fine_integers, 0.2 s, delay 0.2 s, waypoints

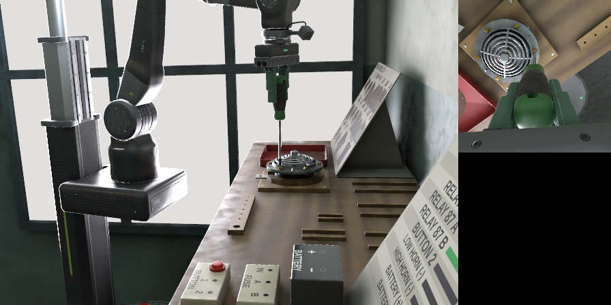R 541 -106 226, 0 0 -100, -36 -93 0, 31. Base. Camera 893 -1253 378, -38 90 -23, 92 38 -4
54139,-10610,22557,-30876,5705,-22,3141,0,0,0

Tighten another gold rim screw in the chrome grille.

54168,-11093,22615,-30358,-7971,2,2146,6,-8,-1
